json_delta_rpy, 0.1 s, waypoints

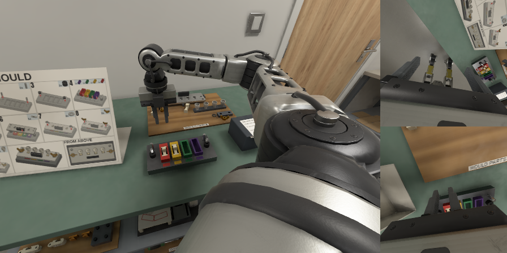R 425 -347 86, -1 1 -100, -65 -76 0, 23. L 435 41 304, 0 0 -100, 0 -100 0, 110. Base. Head -53 40. Camera 91 -68 405, 46 -62 -64, -80 -60 0

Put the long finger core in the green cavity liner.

{"right": {"position": {"x": 87.5, "y": -45.1, "z": -3.5}, "rotation": {"roll": -0.5, "pitch": -0.7, "yaw": 2.4}}, "left": {"position": {"x": 0.2, "y": -0.2, "z": 0.0}, "rotation": {"roll": 0.0, "pitch": 0.1, "yaw": -0.1}}, "base": {"forward": 0.1, "left": 0.1, "turn_left": 0.0}, "head": {"pan": 0.3, "tilt": -0.1}}
